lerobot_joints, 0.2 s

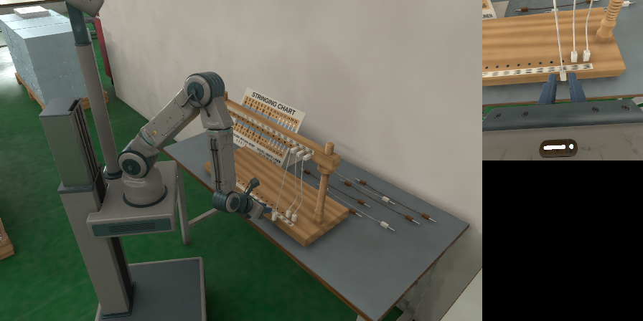R joints 18 38 -22 133 105 63 18, 501 -120 126, 68 43 -59, 53 -85 0, 20. Torso joints 475. Base. Camera 285 -1073 977, 11 83 -55, 99 -13 0
{"j1.pos": 17.8, "j2.pos": 37.8, "j3.pos": -21.5, "j4.pos": 132.7, "j5.pos": 104.7, "j6.pos": 62.7, "j7.pos": 17.7, "grip.pos": 18, "t1.pos": 475.5, "forward.pos": 0.0, "left.pos": 0.0, "turn_left.pos": 0.0}

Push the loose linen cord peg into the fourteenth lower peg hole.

{"j1.pos": 19.8, "j2.pos": 44.7, "j3.pos": -19.0, "j4.pos": 131.4, "j5.pos": 109.7, "j6.pos": 67.8, "j7.pos": 11.3, "grip.pos": 18, "t1.pos": 475.0, "forward.pos": -0.1, "left.pos": 0.0, "turn_left.pos": 0.0}
